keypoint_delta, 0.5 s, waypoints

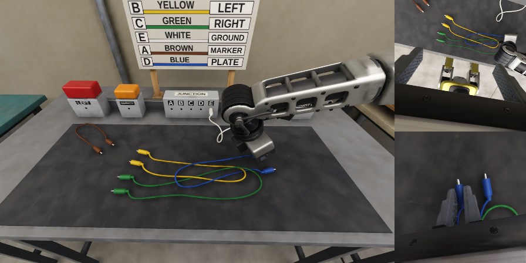R 176 352 288, 48 87 14, 29 0 -96, 12. L -106 -45 308, 0 100 0, 100 0 0, 110. Base. Head 0 43. Camera 385, 0 68 73, 100 0 0

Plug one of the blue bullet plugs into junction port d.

R461476499484500517488500544 L500500500 B500500500
